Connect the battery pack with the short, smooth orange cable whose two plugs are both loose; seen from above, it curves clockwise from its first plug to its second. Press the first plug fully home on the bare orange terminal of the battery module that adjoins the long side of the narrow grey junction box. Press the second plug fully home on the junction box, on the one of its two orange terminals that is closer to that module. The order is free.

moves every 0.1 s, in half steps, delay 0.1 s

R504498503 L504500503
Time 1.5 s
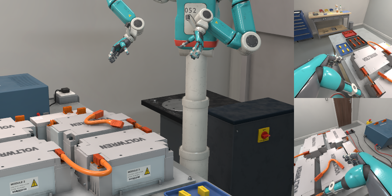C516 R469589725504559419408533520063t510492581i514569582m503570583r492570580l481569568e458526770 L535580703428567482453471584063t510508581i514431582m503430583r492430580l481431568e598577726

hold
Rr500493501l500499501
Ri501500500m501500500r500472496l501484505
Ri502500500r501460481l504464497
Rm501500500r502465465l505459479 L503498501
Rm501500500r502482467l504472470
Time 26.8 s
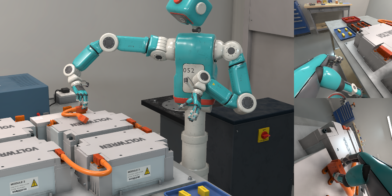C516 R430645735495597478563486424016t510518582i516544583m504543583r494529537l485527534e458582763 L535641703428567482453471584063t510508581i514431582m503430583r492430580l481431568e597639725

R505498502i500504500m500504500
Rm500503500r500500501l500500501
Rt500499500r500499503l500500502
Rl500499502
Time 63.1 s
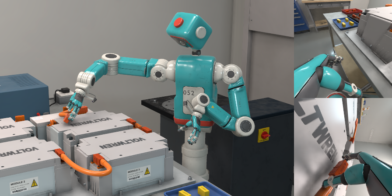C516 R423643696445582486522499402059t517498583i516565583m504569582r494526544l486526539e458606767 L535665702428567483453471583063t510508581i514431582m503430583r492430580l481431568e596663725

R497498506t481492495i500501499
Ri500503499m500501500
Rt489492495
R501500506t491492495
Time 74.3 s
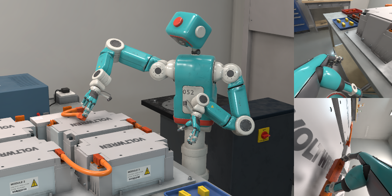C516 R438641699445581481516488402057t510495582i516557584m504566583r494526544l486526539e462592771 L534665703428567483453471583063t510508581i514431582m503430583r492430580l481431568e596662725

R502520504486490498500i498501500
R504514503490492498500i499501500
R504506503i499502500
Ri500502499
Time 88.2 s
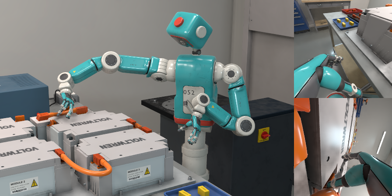C516 R415645706459576449570491430055t510501583i516566583m504566583r494526544l486526539e458602756 L535665702428567483453470583063t510508581i514431582m503430583r492430580l481431568e596662725

hold
Rt501477491
hold
hold
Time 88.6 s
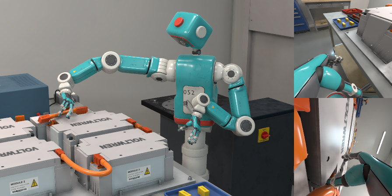C516 R415645706459576449570490430052t513504584i516566583m504566583r494526544l486526539e458602756 L535665702428567483453470583063t510508581i514431582m503430583r492430580l481431568e596662725

Rt498474490
Rt497474490
R497500508502500499500
R499496507502498499500t497474490
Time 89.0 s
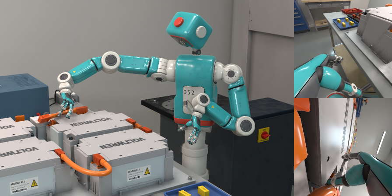C516 R415645706459576449570490430053t512503584i516566583m504566583r494526544l486526539e458602756 L535665702428567483453470583063t510508581i514431582m503430583r492430580l481431568e596662725

R505494504501496497500t498475490
R514492502503494496500
R524492499505492493500
R532494497507492492500t499477491
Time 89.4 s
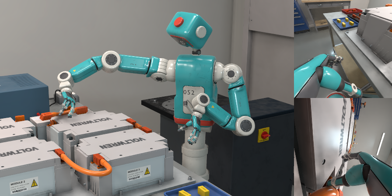C516 R417644705463577448573489432054t511502584i516566583m504566583r494526544l486526539e458601755 L535665702428567483453470583063t510508581i514431582m503430583r492430580l481431568e596662725

R539498498510492493500t500478491
R543500500510492493500
R545502504509492491500t501480492
R543504509507494492500t501481492
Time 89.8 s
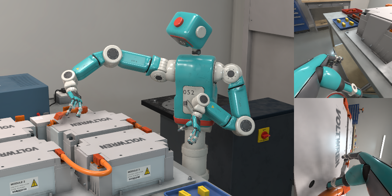C516 R427644703472583451577489437057t510499583i516566583m504566583r494526544l486526539e460594756 L535665702428567483453470583063t510508581i514431582m503430583r492430580l481431568e596662725

R543504514507496492500
R543502518504496491500t500484493
R541496519504496491500t499487494e513472507
R541488519503500492500t499491496
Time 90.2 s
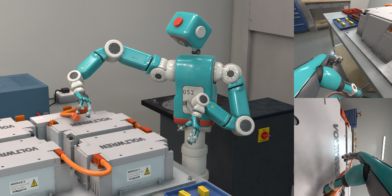C516 R434644705478586453578486439063t513491581i516566583m504566583r494526544l486526539e461590758 L534665703428567483453471583063t510508581i514431582m503430583r492430580l481431568e596662725

R536478513503508492500t498496498
R529466503504520491500t499507503
R518466495506530490500t499510504
R508478489507534492500
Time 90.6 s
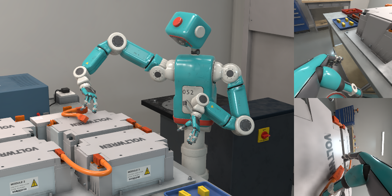C516 R440640707479588458571484432063t511487579i516566583m504566583r494526544l486526539e465583761 L534665703428567483453471583063t510508581i514431582m503430583r492430580l481431568e596662725

R500490487508536494500
R494496485511536494500t499503501
R494496485511536494500
R496496484511536494500
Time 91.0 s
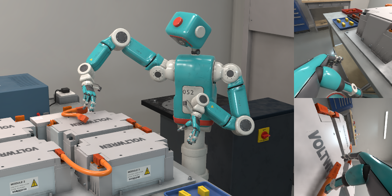C516 R439638704474592470551486415061t510495582i516566583m504566583r494526544l486526539e469578759 L534665702428567483453471583063t510508581i514431582m503430583r492430580l481431568e596662725

R496496484509536495500e509492482
R494498485509536495500e506496481
R494498485509536495500e508496476
R493496483511536494500e511494469
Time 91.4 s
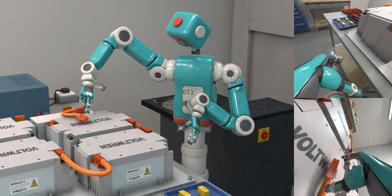C516 R438638701472594483526491404061t510496582i516566583m504566583r494526544l486526539e471576755 L534665703428567483453471583063t510508581i514431582m503430583r492430580l481431568e596662725

R494496485509532495500
R496496488507526496500
R499498494504516498500
hold
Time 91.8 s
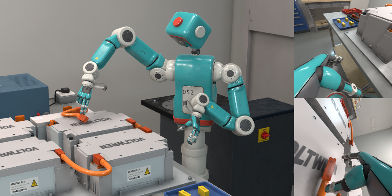C516 R436638698473596495505496400061t510496582i516566583m504566583r494526544l486526539e474574749 L534665702428567483453471583063t510508581i514431582m503430583r492430580l481431568e596662725

R502498504500502500500
R502498504
hold
hold
hold
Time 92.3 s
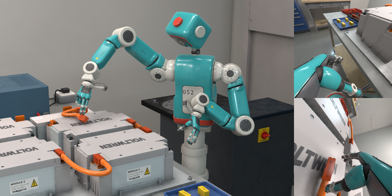C516 R436638698473596496503496400061t510496582i516566583m504566583r494526544l486526539e474574748 L534665703428567483453471583063t510508581i514431582m503430583r492430580l481431568e596662725

R505500502500506500500t500502501i500499500
R507504501502512499500i500498500
R508508498501516497500t501514501i500494501m500494500r500500499e498502496
R508510498499516498500t500502500i500498500m500497500r499500500
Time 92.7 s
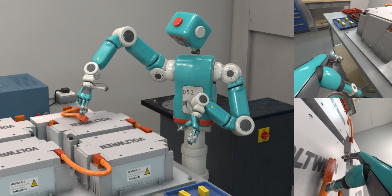C516 R437638698473596498498497400058t510497583i516565583m504566583r494526544l486526539e475574747 L534665703428567483453471583063t510508581i514431582m503430583r492430580l481431568e596662725

R507514501497510499500t501518501i499491501m500491500r500500499
R505518504t500495499i500502500m500499500r500500501
R504520503497500499500t500495499i500502500m500501500
R502518504497498499500i500504499
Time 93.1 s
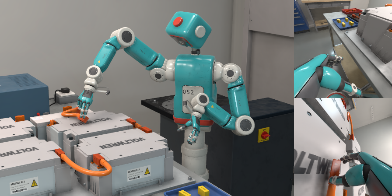C516 R437642697474597498492496400044t510506584i515560584m504560583r494526544l486526539e473575749 L534665703428567483453471583063t510508581i514431582m503430583r492430580l481431568e596662725

R498512505498490501500i500501499
R496506505498482501500
R494502505498478501500
R491500505498476501500r500500499
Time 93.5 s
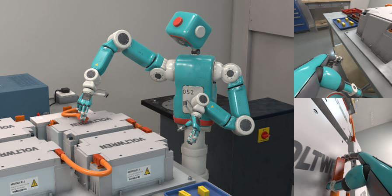C516 R436644698474596495500494400054t510499582i515563583m504563583r494526544l486526539e469578751 L534665703428567483453471583063t510508581i514431582m503430583r492430580l481431568e596662725

R487500505498478501500
R484500504498480501500
R481500503499482503500
R481500503499484503500
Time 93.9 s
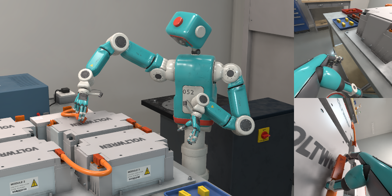C516 R433645698475596490516493401056t513499582i516566582m504563583r494526543l486526539e467582751 L534665702428567483453471583063t510508581i514431582m503430583r492430580l481431568e596662725

R484500504499486503500t496500500i500496501
R487500505501490502500t493500499i500494501
R492500506501494502500t491499499
Rt489498499i500492502
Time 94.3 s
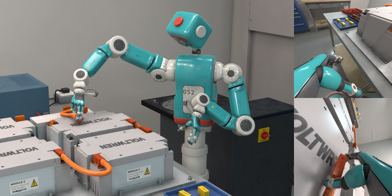C516 R430645698475596488524494403055t516500582i515568582m504563583r494526543l486526539e465585750 L535665702428567483453471583063t510508581i514431582m503430583r492430580l481431568e596662725

Rt488498499i500491502
Rt487498499i500490502
Rt486498499i500489502
Rt485498498i500488501m500500499
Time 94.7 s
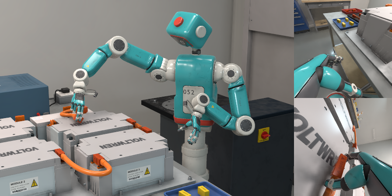C516 R430645698475596487524494403056t515500582i515567582m504563583r494526543l486526539e465585750 L535665702428567483453470583063t510508581i514431582m503430583r492430580l481431568e596662725

R496500505t484498498
Rt484498498i500487501
Rt484498498
Ri500487502m501499500
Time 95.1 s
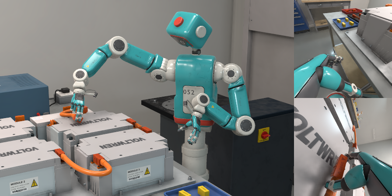C516 R430645698475596487524494403056t513499582i515566582m503564582r494526543l486526539e465585750 L535665702428567483453470583063t510508581i514431582m503430583r492430580l481431568e596662725

Rt484499497i500486501
R492500506t484499497i500486502
R486500507t483499497m501499501
R478500509i500485501
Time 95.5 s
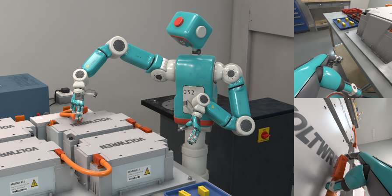C516 R430645698475596487524494403056t511499582i516566582m504563582r494526543l486526539e465585750 L535665702428567483453470583063t510508581i514431582m503430583r492430580l481431568e596662725

R470502511503498501500
R465502511i500484501m502499500
R464504514504500503500i500482502
R466502518502500504500t481496497i500481502
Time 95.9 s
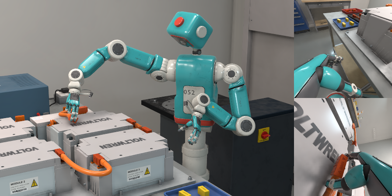C516 R425645698475596488524494403055t514501583i516568582m504565583r494526543l486526539e464588749 L535665702428567483453470583063t510508581i514431582m503430583r492430580l481431568e596662725

R467502519502500504500t480495496i500479502m502497500
R469504518502500504500t479494496i499477502m502496501
R473504518t486497498i500485503m501497500
R481504519t492508500i499486503m501493500r500500499
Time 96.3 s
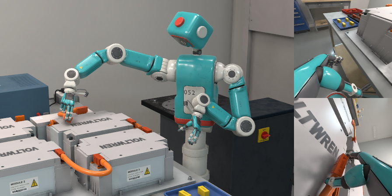C516 R420645698473596489522495403055t517503583i516570581m504566583r494526543l486526539e463592747 L535665702428567483453470583063t510508581i514431582m503430583r492430580l481431568e596662725

Rt493516499i500483503m501489500r500500498l500500498
Rt491515499i499480504m501488500
Rt489505500i500480505m502492500r500500498 L499500503
Rt487505499i500475505m502492499r500500498l500500498
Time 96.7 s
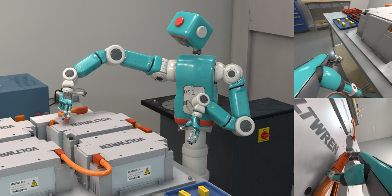C516 R418644700473596489522495402046t524512582i516578578m501559583r494526542l486526537e462593747 L535665703428567483453471583063t510508581i514431582m503430583r492430580l481431568e596662725

R496508509501498502500i500473505m503493499
R497508511t487503500i500475505m503494500
Rt487502501i500477505m503496500r500501499
Rt486501501i500478505r500501500l500500501
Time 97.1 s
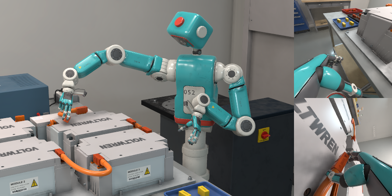C516 R418644699472596489521495402045t524511581i516576578m501557583r494526540l486526536e462593747 L535665702428567483453470583063t510508581i514431582m503430583r492430580l481431568e596662725

R496506513503496501500t489500501m501497500
R494508514505496502500t487497501i500481505m501500500r500500501
R492508515511496503500t487491501i500485505m501504500r500500503l501499502
R490506519513496504500t487485501i500489505m502508500l500499503
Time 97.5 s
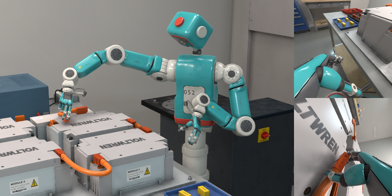C516 R418644699472596491522497402046t525512581i515577578m501558583r494527540l486526537e462593747 L535665702428567483453470583063t510508581i514431582m503430583r492430580l481431568e596662725

R487506523513498504500t489485500i500485506m502506500r500500501l500500501
R483508524511498503500t488476499i500483508m503509500r500500501l500500501
R481508524506498503500t480476498i500474508m505503500r500500501
R483508524505498504500t480466495i501474511m506508500
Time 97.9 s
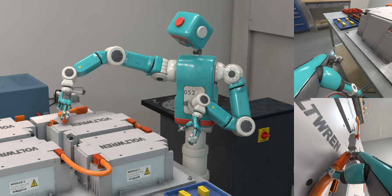C516 R416644701470595497522504403049t527515582i515584574m500565583r494527542l486526539e463593745 L535665702428567483453470583063t510508581i514431582m503430583r492430580l481431568e596662725

R485508524t477465491i501469511m506507499
Rt476464489i500467510m507507499
Rt474466487m506506499
Rt474467485i499469509
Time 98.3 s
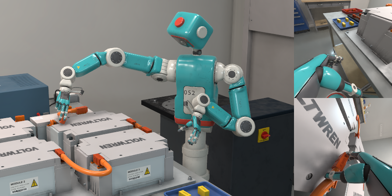C516 R415644701469595498522505402056t522507584i516580577m501568583r494527543l486526539e462594745 L535665702428567483453470583063t510508581i514431582m503430583r492430580l481431568e596662725

Rt474468484m507505499
Rt473468483
Rt472468482i499470508m508504499
Ri499469508
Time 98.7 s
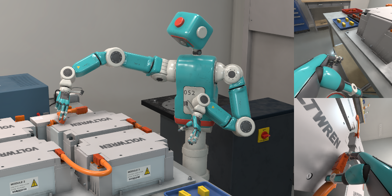C516 R414644701469595497521504402058t518506584i516579578m501569583r494527543l486526539e462594745 L535665702428567483453470583063t510508581i514431582m503430583r492430580l481431568e596662726

Rt472469482m509502499
Rt473470481i499469507
Rm509500499
Ri498469507m510500499
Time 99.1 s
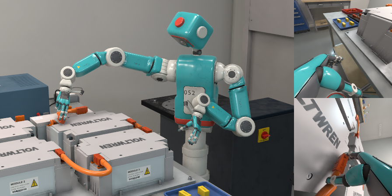C516 R415644701469595497521504402060t515504584i517577579m501571582r494527543l486526539e462594746 L535665702428567483453470583063t510508581i514431582m503430583r492430580l481431568e596662726

R495508521t475471481m510498500
Rt476471481
R496508522506494503500t477471481i498469506m511497500
R494508523t477471482m511496500
R492508527505492506500t478470482i498468506
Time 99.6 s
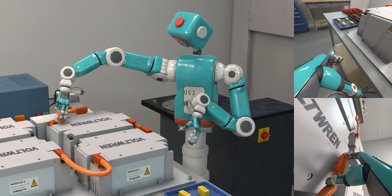C516 R414644701469595497522504403060t515503584i517576579m502571582r494527543l486526539e462594746 L535665702428567483453470583063t510508581i514431582m503430583r492430580l481431568e596662726

R490510528505490506500m511495500
R491510530505488506500t479471482
R489510531505488506500m511494500
R489510531505488506500m512493501
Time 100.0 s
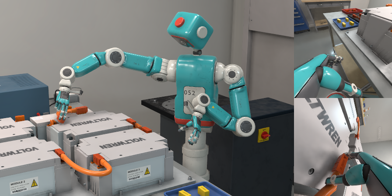C516 R413644702466594494526503404060t516503584i517576579m502571582r494527543l486526539e462595747 L535665702428567483453470583063t510508581i514431582m503430583r492430580l481431568e596662726

R490510528505490506500t479470483m512492501
Rt480470483i497468505
Rm512491500
Rt480470484m512490501
